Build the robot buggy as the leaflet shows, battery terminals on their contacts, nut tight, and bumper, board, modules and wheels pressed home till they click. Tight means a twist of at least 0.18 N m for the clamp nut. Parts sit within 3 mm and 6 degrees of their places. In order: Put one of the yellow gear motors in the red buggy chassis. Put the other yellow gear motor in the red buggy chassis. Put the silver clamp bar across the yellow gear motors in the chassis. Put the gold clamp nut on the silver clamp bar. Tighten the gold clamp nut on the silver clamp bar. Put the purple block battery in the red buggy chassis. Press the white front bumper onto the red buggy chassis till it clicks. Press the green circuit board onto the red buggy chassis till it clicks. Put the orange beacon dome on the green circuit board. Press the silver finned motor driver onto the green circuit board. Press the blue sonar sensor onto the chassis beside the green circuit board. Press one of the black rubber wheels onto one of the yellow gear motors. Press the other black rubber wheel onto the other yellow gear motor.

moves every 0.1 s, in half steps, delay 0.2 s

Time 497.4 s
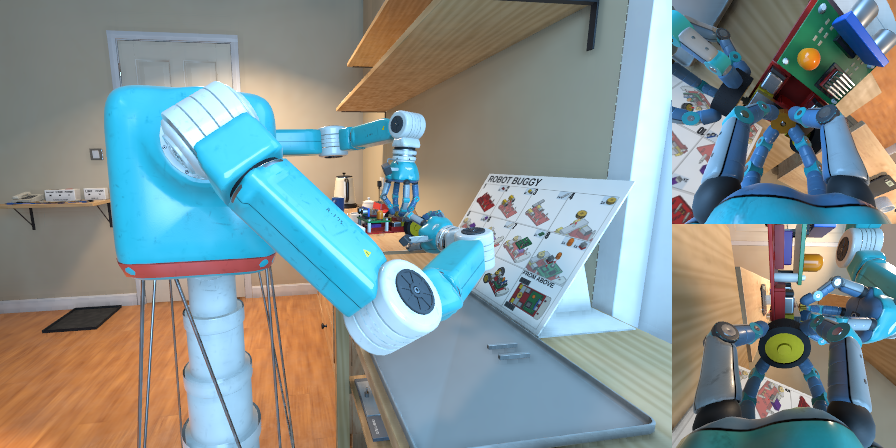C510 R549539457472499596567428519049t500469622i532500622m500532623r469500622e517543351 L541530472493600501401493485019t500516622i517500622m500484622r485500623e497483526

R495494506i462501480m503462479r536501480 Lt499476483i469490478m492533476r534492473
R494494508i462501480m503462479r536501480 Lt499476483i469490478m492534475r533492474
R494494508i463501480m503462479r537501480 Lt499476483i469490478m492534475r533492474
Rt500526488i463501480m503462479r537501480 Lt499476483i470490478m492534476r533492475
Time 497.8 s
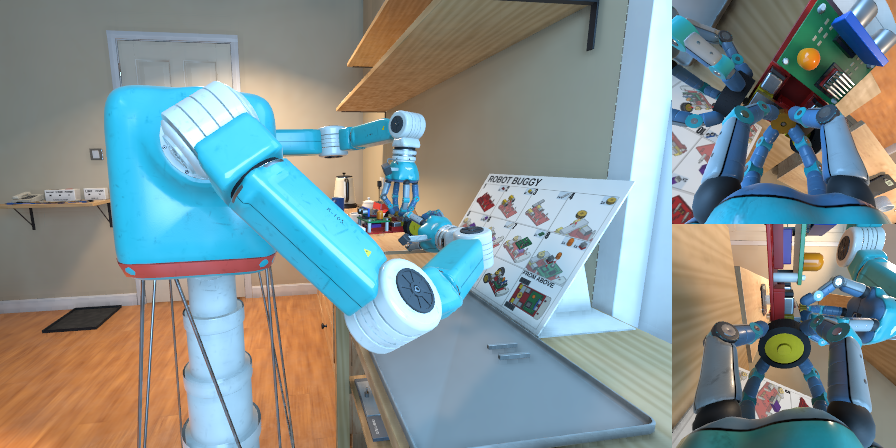C510 R549539458472499596567429519049t500469622i531500622m500532623r469500622e517543351 L541530472492600501402493484019t500516622i517500622m500484622r485500623e497483526

R493494505i463501480m503462479r537501480 Lt499476483i470490478m492533476r533492475
R493492505i463501480m503462479r536501480 Lt499476483i470490478m492533476r533492474
Ri463501480m503462479r537501480 Lt499476483i470490478m492534475r533492475
Ri463501480m503462479r537501480 Lt499476483i470490478m492534475r533492475
R495494506i463501480m503462479r537501480 Lt499476483i470490479m492534476r533492475
Ri463501480m503462479r537501480 Lt499476483i470490479m492533476r533492475
Ri463501480m503462479r537501480 Lt499476483i470490479m492533476r533492475
Ri463501480m503462479r537501480 Lt499476483i470490479m492533476r533492475
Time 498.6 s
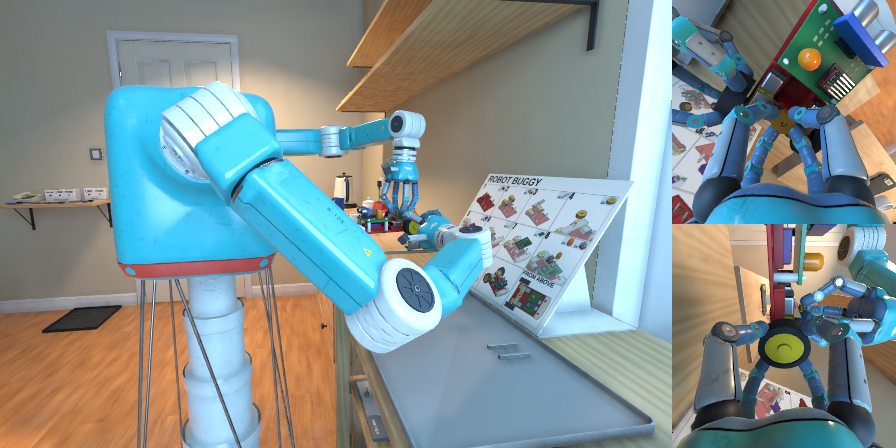C510 R549539458472499596567429519049t500469622i531500622m500532623r469500622e517543352 L540530473492600501402493484019t500516622i516500622m500484622r485500623e497483526

Ri463501480m503462479r537501480 Lt499476483i470490479m492534476r533492475
Ri463501480m503462479r537501480 Lt499476483i470489479m492534476r533492475
Ri463501480m503462479r537501480 Lt499476483i470489479m492533476r533492475
R494494504i463501480m503462479r537501480 Lt499476483i470489479m491533476r533492475
R495494502i463501480m503462479r537501480 Lt499476483i470489479m491533476r533492475
R496496500i463501480m503462479r537501480 Lt499476483i470489479m491534475r533492474
R496496498i463501480m503462479r537501480 Lt499476483i470489479m491534476r534492474
R499498497i463501480m503462479r536501480 Lt499476483i470489479m491533476r534492474
R499498497i463501480m503462479r536501480 Lt499476483i470489479m491533476r534492473
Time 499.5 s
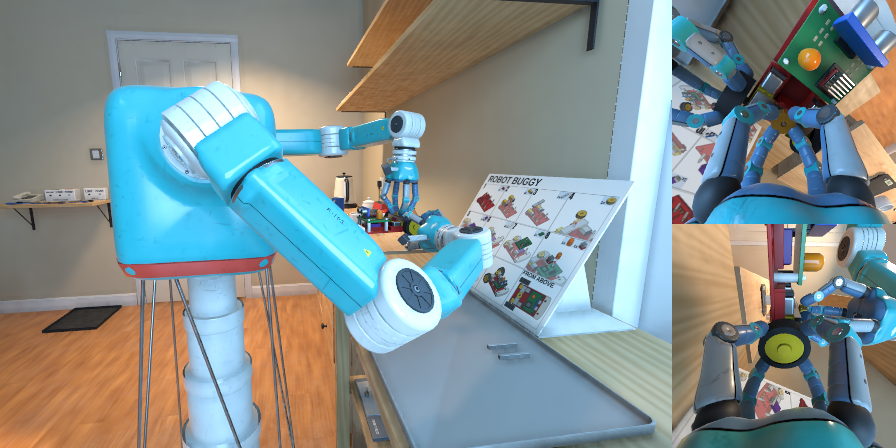C510 R549539458472499596567429519049t500469622i531500622m500532623r469500622e517543351 L541530472492600501401493484019t500516622i517500622m500484622r485500623e497483526

R500498496i463501480m503462479r536501480 Lt499476483i470489479m491533476r534492473
R501498494i463501480m503462479r536501480 Lt499476483i470489479m491533476r534492473
R501498494i463501480m503462479r536501480 Lt499476483i470489479m491533476r535492472
Ri462501480m503462479r536501480 Lt499476483i470489479m491533476r535492471
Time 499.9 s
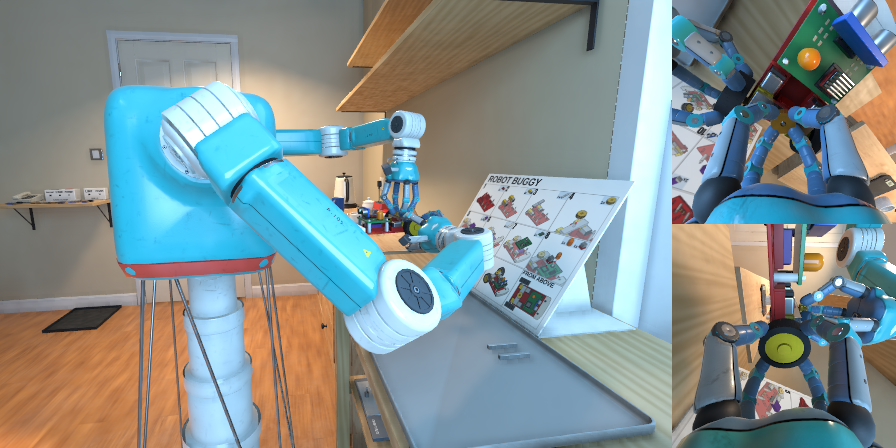C510 R549539457471498596567428519049t500469622i532500622m500532623r469500622e517543351 L541530472493600501401493485019t500516622i517500622m500484622r485500622e497483526

Ri462501480m503462479r536501480 Lt499476483i469489479m491533476r535492471
Ri462501480m503462479r536501480 Lt499476483i469490478m491533476r535492472
Ri462501480m503462479r536501480 Lt499476483i469490478m491533476r534492472
Ri462501480m503462479r536501480 Lt499476483i469490478m491533476r534492472
Ri462501480m503462479r536501480 Lt499476483i469490478m491533476r534492472
Ri462501480m503462479r536501480 Lt499476483i469490478m491533476r534492472
Ri462501480m503462479r536501480 Lt499476483i469490478m491533476r534492472
Ri462501480m503462479r536501480 Lt499476483i469490478m491533476r534492472
Rt500520492i470501487m502469486r529501487 Lt499476483i469490478m491533476r534492473
R499498497t500507498i489500497m501489497r511500497 Lt499476483i469490478m491533476r534492473
R498498499t500499500i501500500m500501500r499500500 Lt499476483i469490478m491533476r534492473
R497496501t500498500i502500500m500502500r498500500 Lt499476483i469490478m491533476r534492473
Rt500497500i503500500m500503500r497500500 Lt499476483i469490478m491533476r534492473
R497496501t500496500i503500500m500503500r497500500 Lt499476483i469490478m491533476r534492473
Rt500488500i511500500m500511500r489500500 Lt499476483i469490478m491533476r534492474
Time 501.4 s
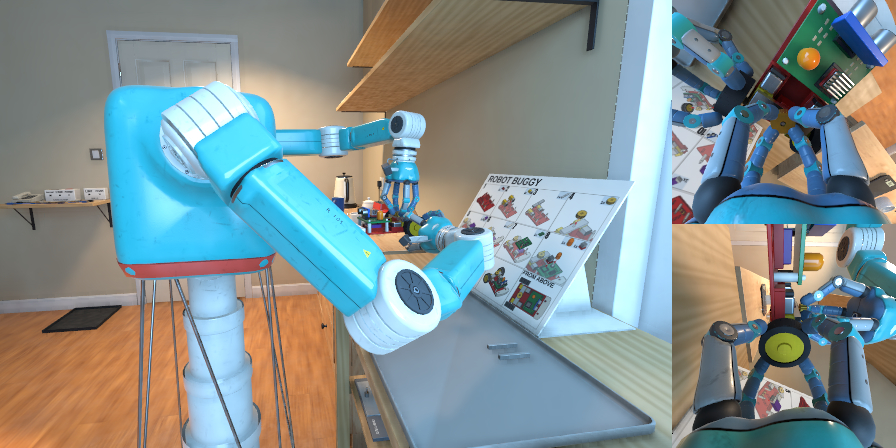C510 R549539457472499596567429519055t500466623i534500623m500535623r466500623e517543351 L541530472493600501401493485019t500516622i517500622m500484622r485500622e497483526

Rt500490500i510500500m500510500 Lt499476483i469490478m491534476r533492474
Ri508500500m500508500 L498494499t499476483i469490478m491534476r533492474
Lt499476483i469490478m491533476r534492473
Lt499476483i469490478m491533476r534492473
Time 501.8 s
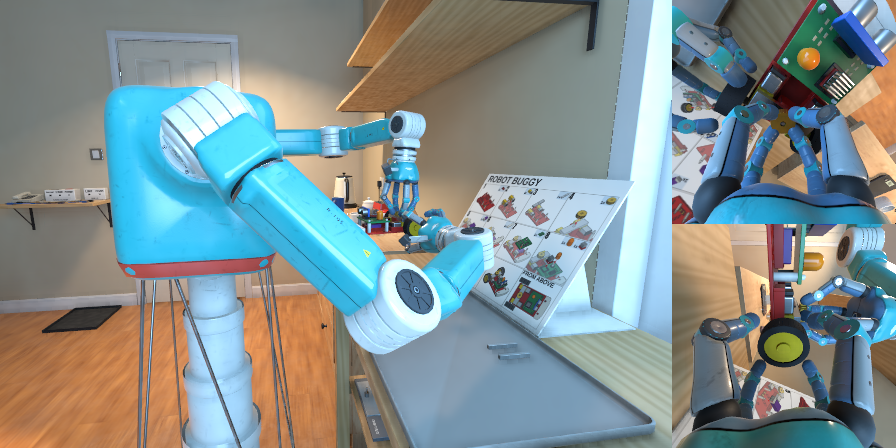C510 R549539457472499596567429519074t500456623i544500623m500544623r457500623e517543351 L541530472493600501401493484019t500516622i517500622m500484622r485500622e497483526

Lt499476483i469490478m491534476r534492474
R499496493 Lt499476483i469490478m491534476r533492474
R502496487 Lt499476483i469490478m491534476r533492474
R505498480 Lt499476483i469490478m491533476r534492474
R506498474 Lt499476483i469490478m491533476r534492473
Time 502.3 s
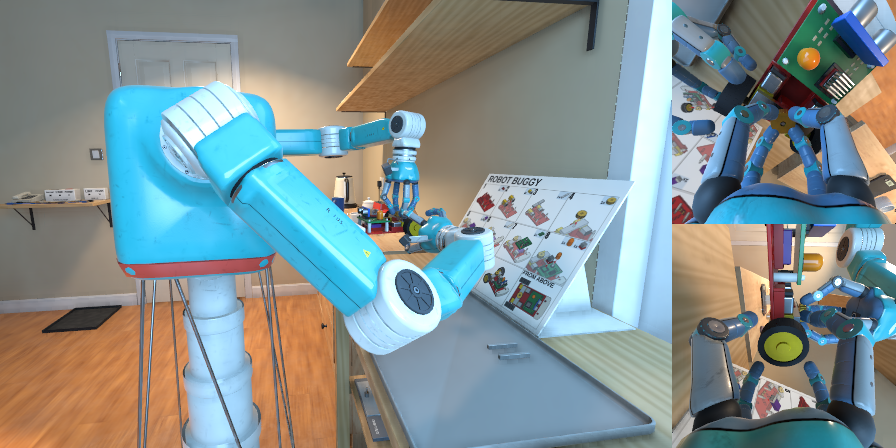C510 R549539456472499596567429519076t500455623i545500623m500545623r455500623e517543350 L541530472493600501401493484019t500516622i517500622m500484622r485500622e497483526

R509498469 Lt499476483i469490478m491534475r534492473
R510498465 Lt499476483i469490478m491534475r533492474
R509498469 Lt499476483i469490478m491534476r533492474
R505496476e501494480 Lt499476483i469490478m491533476r534492474
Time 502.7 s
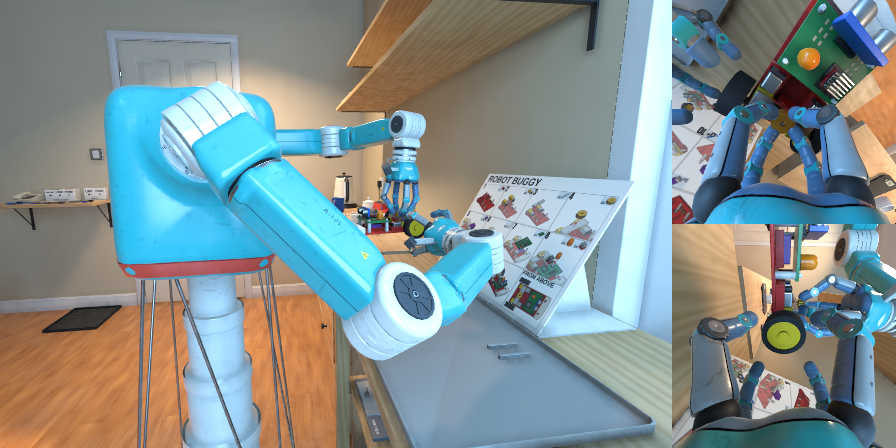C510 R551539450472499596567429519076t500455623i545500623m500545623r455500623e516543346 L541530472493600501401493485019t500516622i517500622m500484622r485500622e497483526

R502496483 Lt499476483i469490478m491533476r534492473
R499496488 Lt499476483i469490478m491534476r534492474
R499496493 Lt499476483i469490478m491534475r533492474
Lt499476483i469490478m491534476r533492474
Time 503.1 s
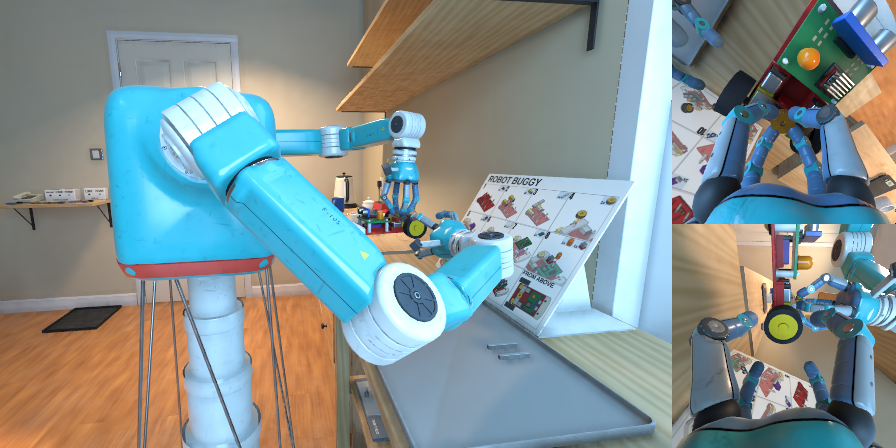C510 R552539445472499596567428519076t500455623i545500623m500545623r455500623e516542343 L541530472492600501401493485019t500516622i517500622m500484622r485500622e497483526

Lt499476483i469490478m491533476r534492474
Lt499476483i469490478m491533476r534492474
Lt499476483i469490478m491534476r534492474
Lt499476483i469490478m491534476r534492474
Lt499476483i469490478m491534476r534492474
R497498496 L497496501499496502500t499476483i469490478m491533476r534492474
R497500492 L497496501500490500500t499476483i469490478m491533476r534492474
R498498486497500501500 L496498503500484500500t499476483i469490478m491534476r534492474
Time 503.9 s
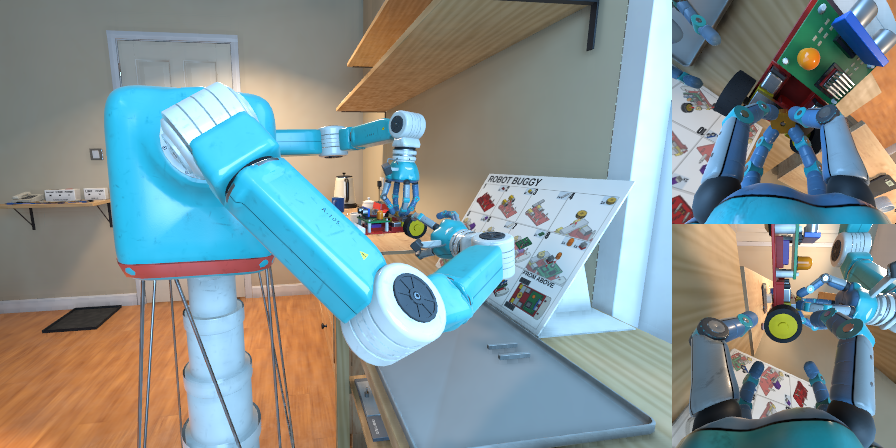C510 R552539445472499596567428519076t500455623i545500623m500545623r455500623e516542343 L541530472492600501402492483019t500516622i517500622m500484622r485500622e497483526

R497496483496500500500 L496498505500482500500t499476483i469490478m491534476r534492474
R496498480496500498500 L496500505500478500500t499476483i469490478m491534476r534492474
R498498477496500498500 L496500505498474499500t499476483i469490478m491533476r534492474
R499496475 L496500505498474499500t499476483i469490478m491534476r534492474
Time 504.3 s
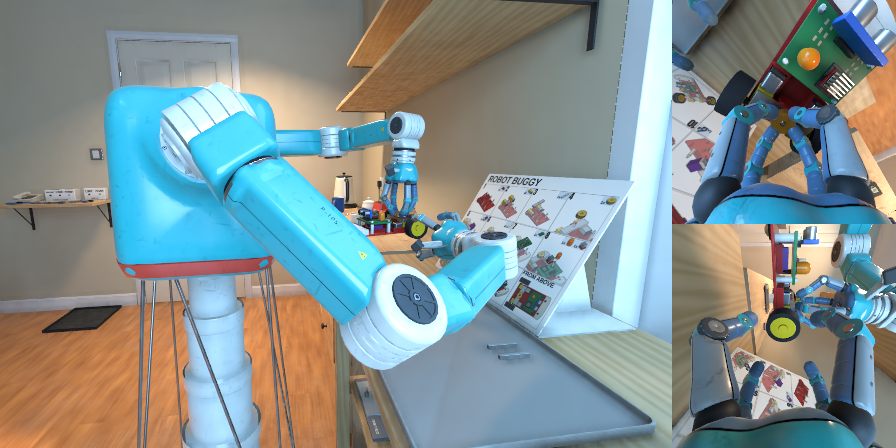C510 R552539442472501596567429521076t500455623i545500623m500545623r455500623e515542340 L540531473493600500405493470019t500516622i517500622m500484622r485500622e496484528

R498496477496500498500 L496500505500474500500t499476483i469490478m491534476r534492474
R498496477496500498500 L496502505500476500500t499476483i469490478m491534476r533492474
R499496475496500498500 L497502505501476498500t499476483i469490478m491534476r533492474
R497498474496500498500 L497502505501474498500t499476483i469490478m491534476r534492474
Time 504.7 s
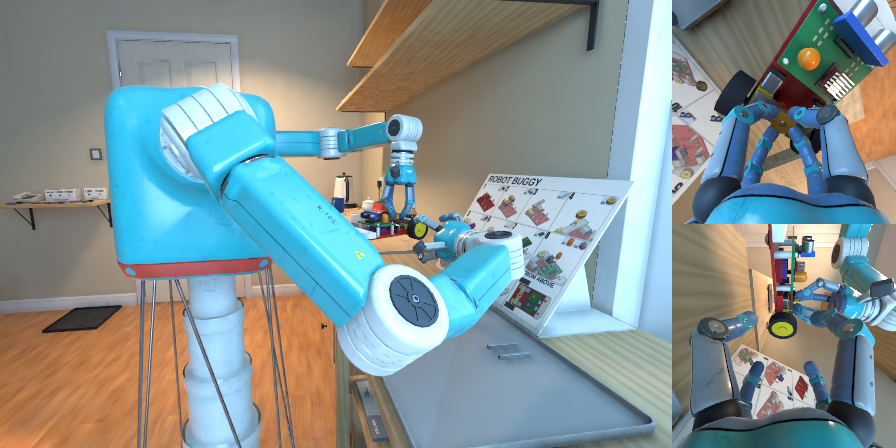C510 R552539436472504596567429522076t500455623i545500623m500545623r455500623e515541335 L540533474494600498413493452019t500516622i517500622m500484622r485500622e495485530

R496498476496500498500 L496500505498474499500t499476483i469490478m491534476r534492474
R498498477 L496502505498474499500t499476483i469490478m491534476r534492474
R497498479496500498500 L496504505500474500500t499476483i469490478m491534476r533492474
R495498478496502500500 L496506505500474500500t499476483i469490478m491534475r533492474
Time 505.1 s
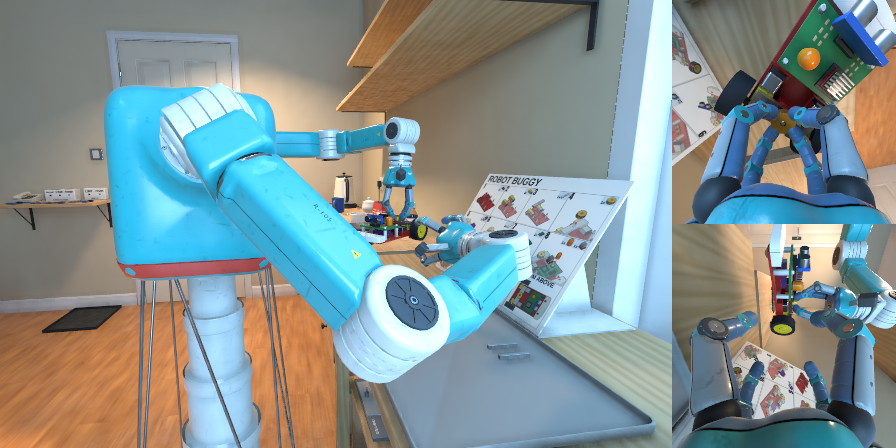C510 R552539431472506596566429524076t500455623i545500623m500545623r455500623e513540331 L540534475495600497424494435019t500516622i517500622m500484622r485500622e494486532

R494498477494502499500 L497506505500476500500t499476483i469490478m491534476r534492474
R489500481495500497500 L496506507499476502500t499476483i469490478m491534476r534492474
R486502484493500496500 L495506506499474502500t499476483i469490478m491534476r534492474
R481502484492500498500e495484473 L495508506500474500500t499476483i469490478m491534475r533492474
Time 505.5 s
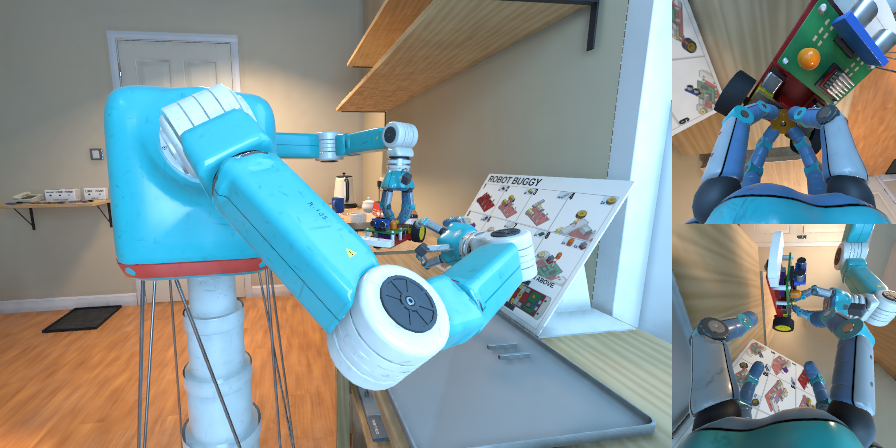C510 R551540427473511596566429526076t500455623i545500623m500545623r455500623e512538327 L539537477496600496438494422019t500516622i517500622m500484622r485500622e494487533

R480500486492500498500 L495506506498474499500t499476483i469490478m491534476r533492474
R480502486490500497500 L495506506498474499500t499476483i469490478m491534476r534492474
R480502486490500497500 L496506505500476500500t499476483i469490478m491534476r534492474
R480502486493502496500 L496504505500476500500t499476483i469490478m491534476r534492474
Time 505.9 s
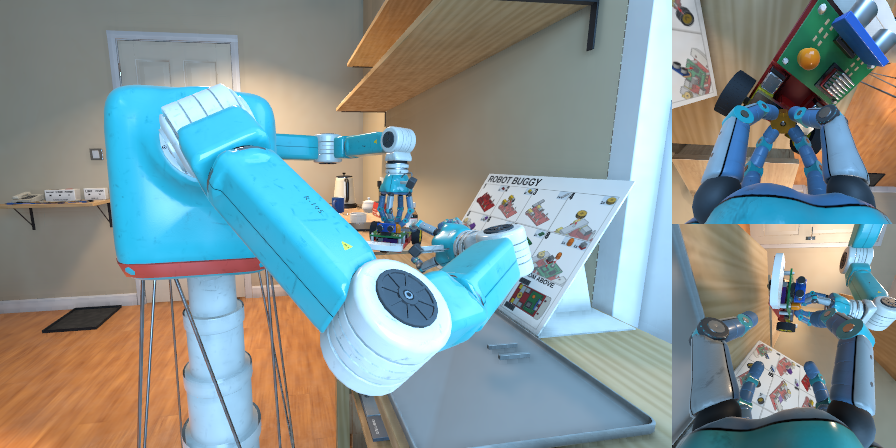C510 R547541424473518595565430531076t500455623i545500623m500545623r455500623e511535321 L539539478497600495455494411019t500516622i517500622m500484622r485500622e492489535

R480502486493502496500 L496504505500474500500i469490478m491534475r533492474
R482502487490500497500 L496506507500474500500i469490478m491534475r533492474
R482502487490500497500 L496508507498474499500i469490478m491534476r534492474
R479502488492500498500 L496510507498474499500i469490478m491534476r534492474
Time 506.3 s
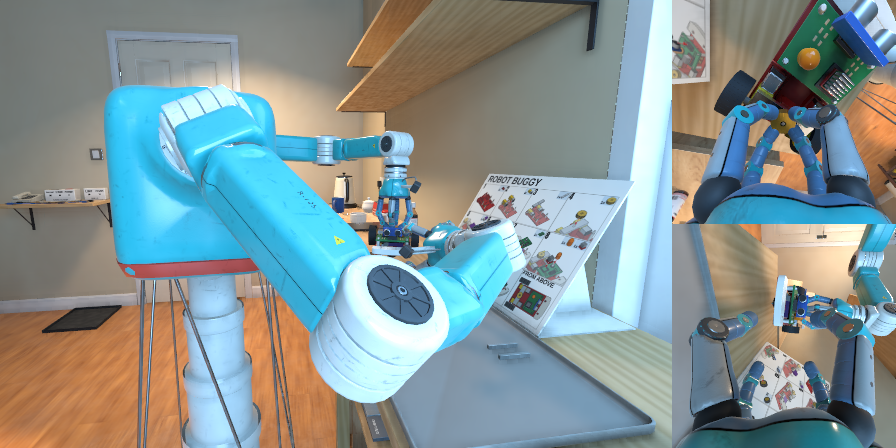C510 R543543421475524594564431535076t500455623i545500623m500545623r455500623e509532316 L538542480497600495473495404019t500516622i517500622m500484622r485500622e492490537

R477502489492500498500 L496510505500476500500i469490478m491534476r534492474
R478502491490500497500 L496510505500476500500i469490478m491534476r533492474
R478502494491500496500 L496510505498474499500i469490478m491534475r533492474
R477502498491502496500 L496510505498474499500i469490478m491534475r534492474
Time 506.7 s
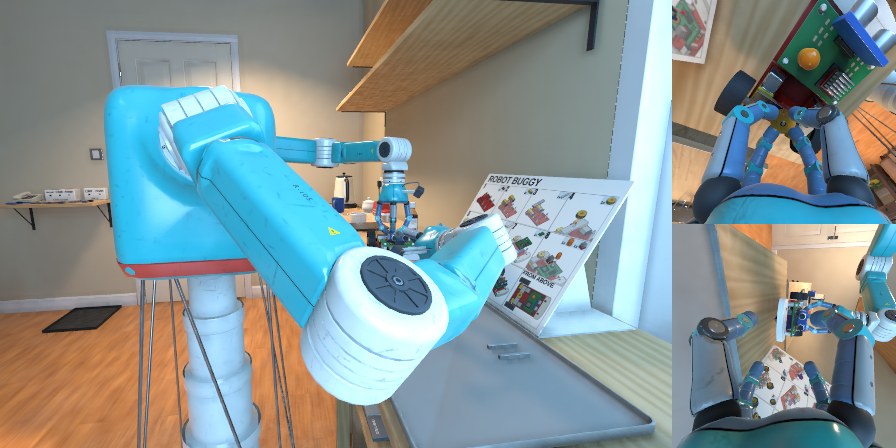C510 R539544418475531592563433540076t500455623i545500623m500545623r455500623e507529312 L538546481499600495492495400019t500516622i517500622m500484622r485500622e490492538

R475504497490502497500 L496510505500474500500i469490478m491534476r534492474
R478504496490500497500 L497510505500474500500i469490478m491534476r534492474
R477504498490500497500 L496510507500476500500i469490478m491534476r533492474
R478502500490500497500 L496512507500476500500i469490478m491534475r533492474
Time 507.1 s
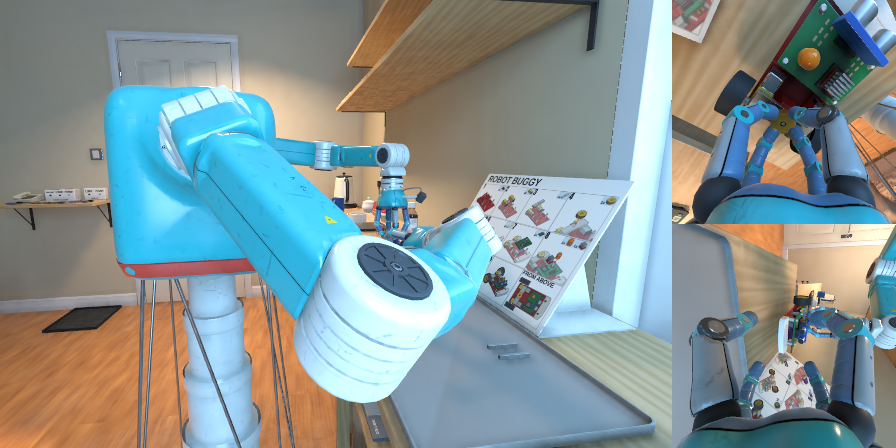C510 R534546418477539589562435544076t500455623i545500623m500545623r455500623e507526310 L537549482500600494512495401019t500516622i517500622m500484622r485500622e489494539

R479502498492500498500 L496514505498476499500i469490478m491534476r534492474
R481504497493502496500 L496516503498480499500i469490478m491534476r534492474
R484504497493502496500 L497518501500484500500i469490478m491534476r534492474
R486502497494500499500 L498514499500490500500i469490478m491534476r533492474
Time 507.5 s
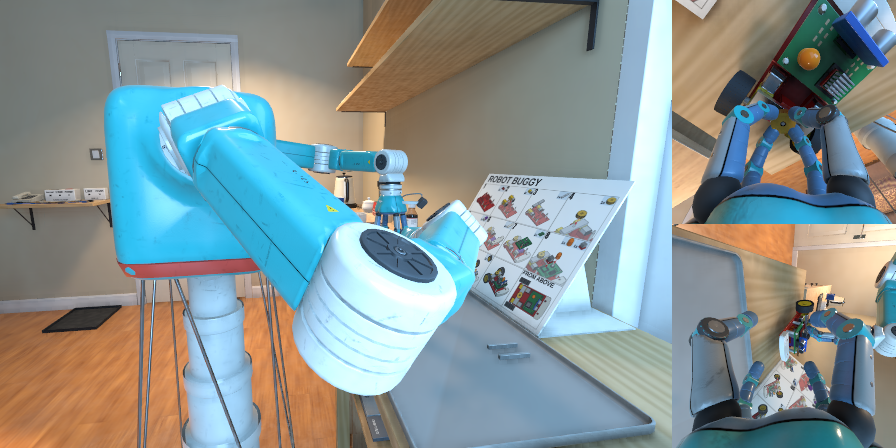C510 R530548418479545587561437548076t500455623i545500623m500545623r455500623e507524308 L537554484501600494529494405019t500516622i517500622m500484622r485500622e488497540

R490500497 L498508499498494499500i469490478m491534475r533492474
L497502501i469490478m491534476r534492474
Li469490478m491534476r534492474
L498494499501500498500i469490478m491534476r534492474
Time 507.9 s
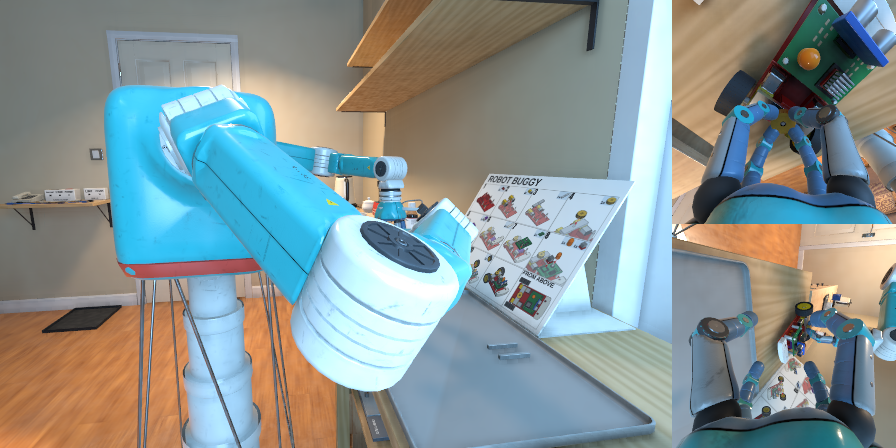C510 R528549417479547585561438550076t500455623i545500623m500545623r455500623e507523307 L537557484501600494535494406019t500516622i517500622m500484622r485500622e488498540

Li469490477m491534475r533492474
Li469490477m491534475r533492474
Li469490477m491534475r533492474
Li469490478m491534476r534492474
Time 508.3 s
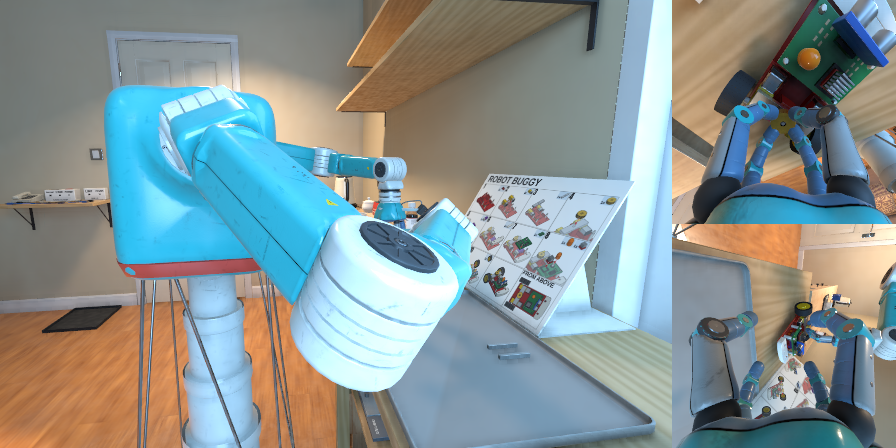C510 R528549417479547585561438550076t500455623i545500623m500545623r455500623e507523307 L537557484501600495535495406019t500516622i517500622m500484622r485500622e488498540

Li469490478m491534476r534492474
Li469490478m491534476r533492474
Li469490477m491534475r533492474
L500496500i469490477m491534475r533492474
L500498500i469490478m491534476r534492474
L498500499i469490478m491534476r534492474
L498500499i469490477m491534475r533492474
L498500499i469490477m491534475r533492474
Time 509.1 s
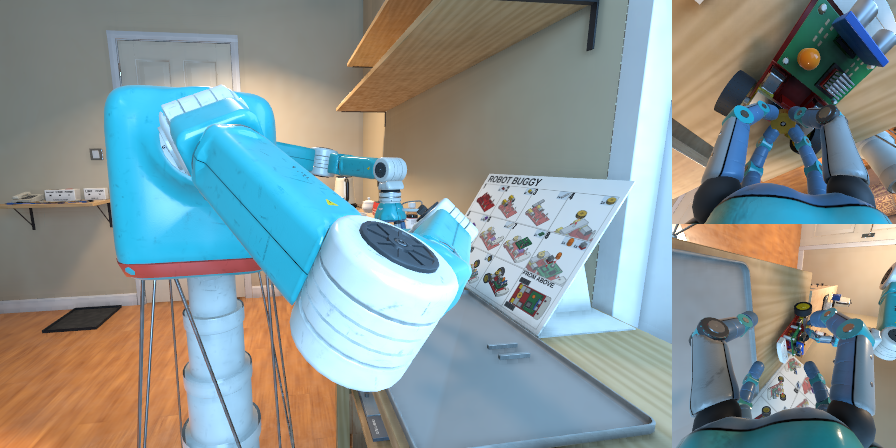C510 R528549417479547585561438550076t500455623i545500623m500545623r455500623e507523307 L537558484501600495535495406019t500516622i517500622m500484622r485500622e488499540

L498500499i469490477m491534475r533492474
Li469490478m491534476r534492474
Li469489477m491534475r533492474
Li469489477m491534475r533492474
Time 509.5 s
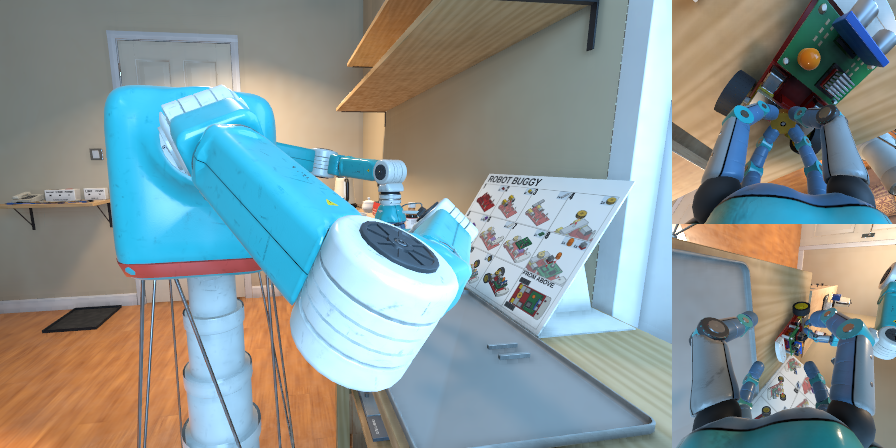C510 R528549417479547585561438550076t500455623i545500623m500545623r455500623e507523307 L537559484501600495535495406019t500516622i517500622m500484622r485500622e488499540

Li469489477m491534475r533492474
Li469489477m491534475r533492474
Li469489477m491534475r533492474
Li469489477m491534475r533492474
Li469489477m491534475r533492474
Li469489477m491534475r533492474
L498496499500500500500t500481488i473494483m495529482r528496481
Lt500493497i491497496m497510496r510497496
Lt500501500i501500500m500499500r499500500
Lt500502500i502500500m500498500r498500500
L498498499t500503500i503500500m500497500r497500500
Lt500504500i503500500m500497500r497500500
Lt500508500i507500500m500492500r491500500
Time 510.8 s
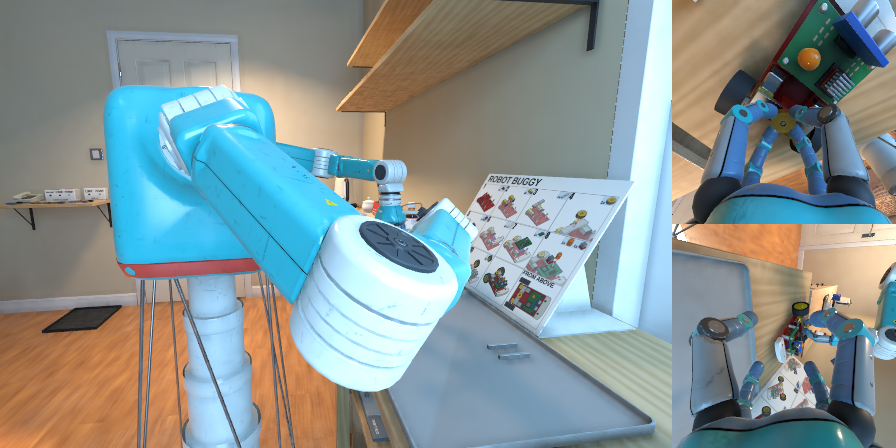C510 R528549417479547585561438550076t500455623i545500623m500545623r455500623e507523307 L537559484501600495535495406024t500518622i519500623m500481623r483500623e488499540

Lt500506501i506500500m500493500r492500500
hold
hold
Lt500501500
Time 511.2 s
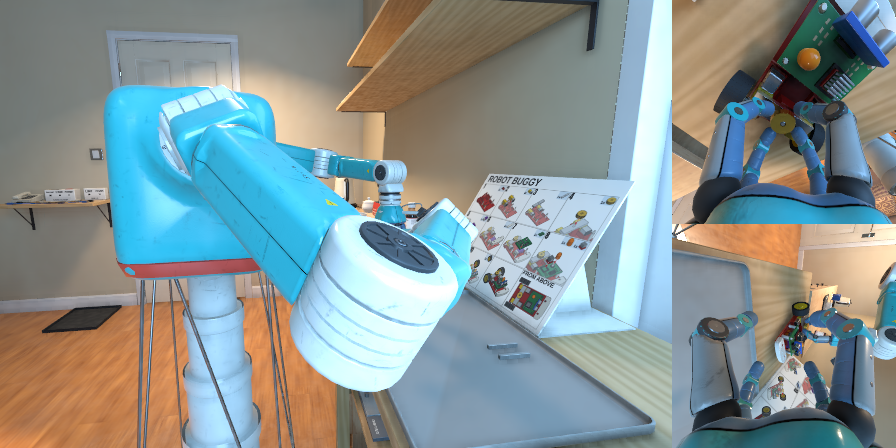C510 R528549417479547585561438550076t500455623i545500623m500545623r455500623e507523307 L537559484501600495535495406037t500525623i525500623m500475623r476500623e488500540

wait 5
L499490502
L499480502
L497472501
L497466501
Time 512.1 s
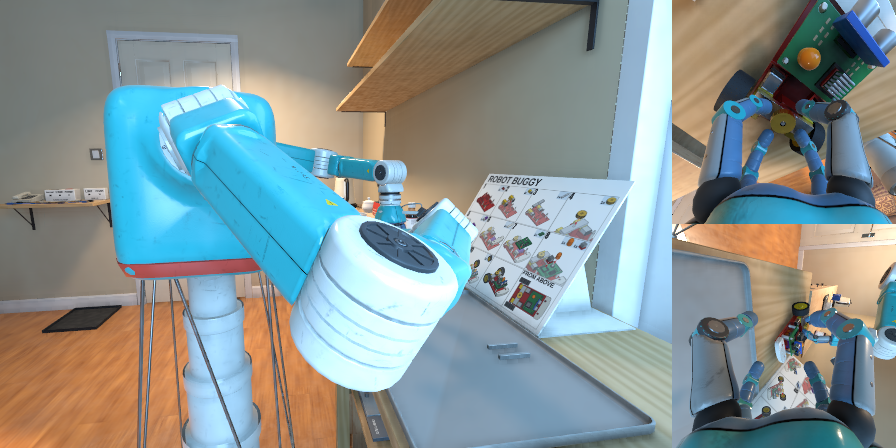C510 R528549417479547585561438550076t500455623i545500623m500545623r455500623e507523307 L537558484501600495535495406040t500526623i526500623m500473623r474500623e488499540

L496466503
L497468501
L498476499
L498484499
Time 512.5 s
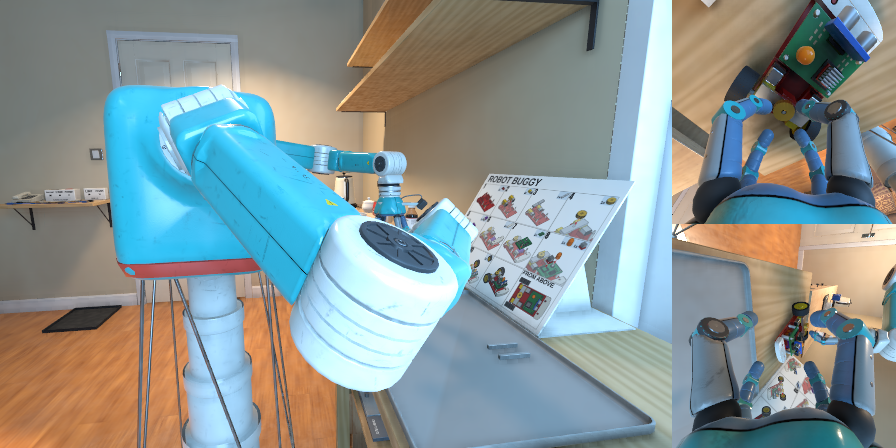C510 R528549417479547585561438550076t500455623i545500623m500545623r455500623e507523307 L537552484501600495535495406040t500526623i526500623m500473623r474500623e488495541

hold
hold
L498496499
hold
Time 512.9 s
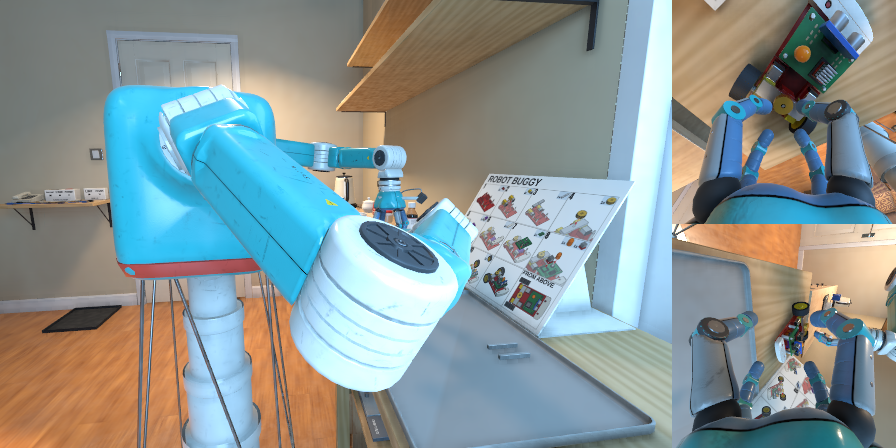C510 R528549417479547585561438550076t500455623i545500623m500545623r455500623e507523307 L537550484501600495535495406040t500526623i526500623m500473623r474500623e488494541

L498494499t500505500i505500500m500496500r495500500
L496488503t500513500i513500500m500487500r487500500
L496478505t500521500i521500500m500479500r479500500
L495468506t500525500i526500500m500474500r474500500
L494458508t500524500i529500500m500471500r471500500
L490452511t500528500i525500501m500474500r473500500
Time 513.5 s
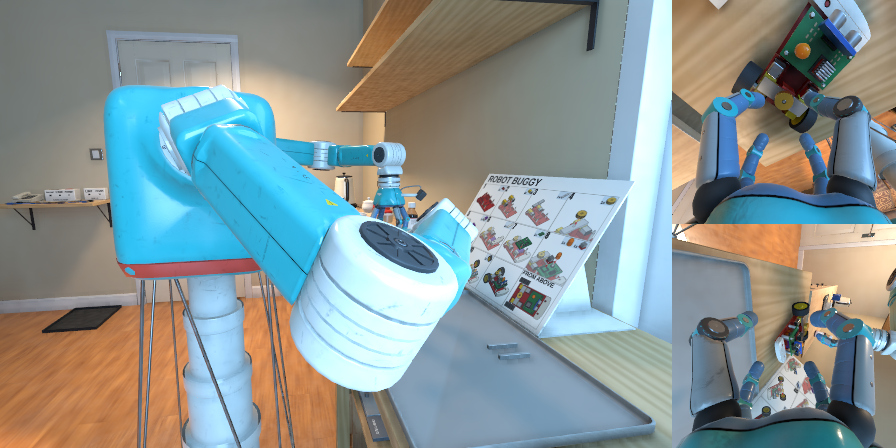C510 R528549417479547585561438550076t500455623i545500623m500545623r455500623e507523307 L536546485501600495535495406076t500545623i544500623m500456624r456500624e488492542

L489448513t500519500i520500500m500480499r480500499
L490452511t500512499
L489460508i505500499
L492472507m500498500
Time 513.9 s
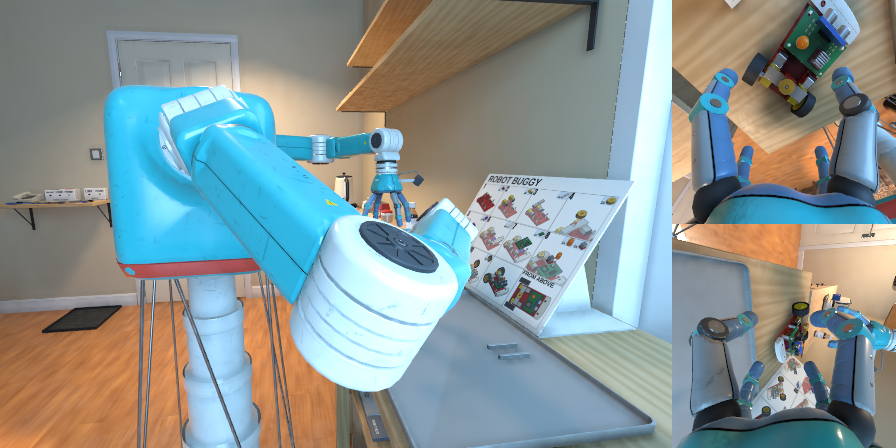C510 R528549417479547585561438550076t500455623i545500623m500545623r455500623e507523307 L534536488502600495535494406126t500572623i571500624m500429623r429500623e486487545

L496478505r499500500
hold
hold
hold
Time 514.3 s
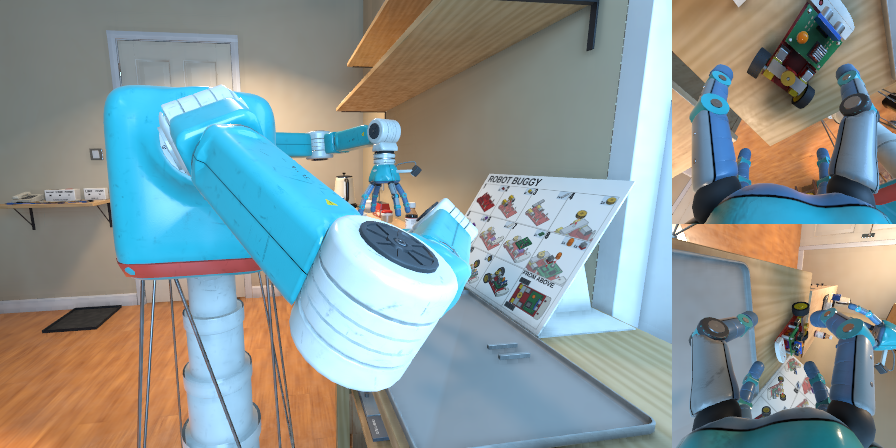C510 R528549417479547585561438550076t500455623i545500623m500545623r455500623e507523307 L533532489501600495535494406126t500573623i572500623m500427623r427500623e485485546

hold
hold
hold
hold
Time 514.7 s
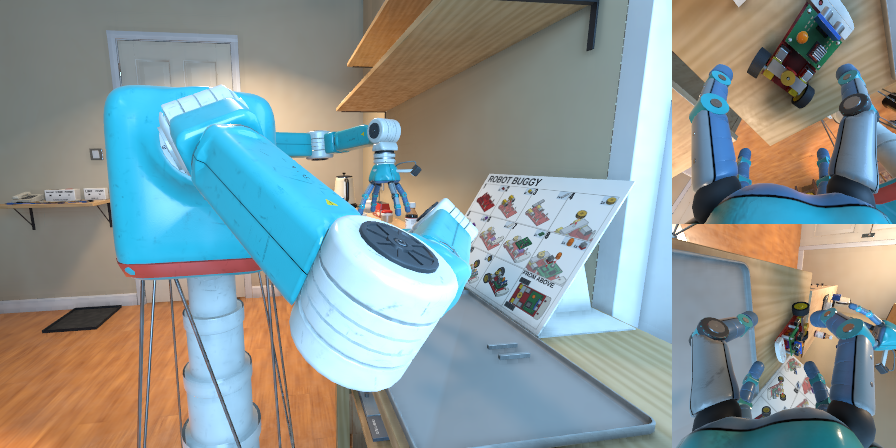C510 R528549417479547585561438550076t500455623i545500623m500545623r455500623e507523307 L533532489501600495535495406126t500573623i572500623m500427623r427500623e485485546

hold
hold
hold
hold
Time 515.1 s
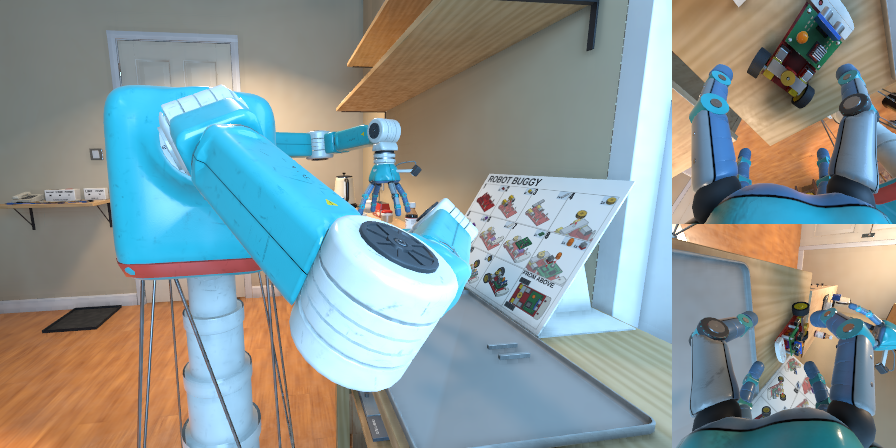C510 R528549417479547585561438550076t500455623i545500623m500545623r455500623e507523307 L533532489501600495535495406126t500573623i572500623m500427623r427500623e485485546

done
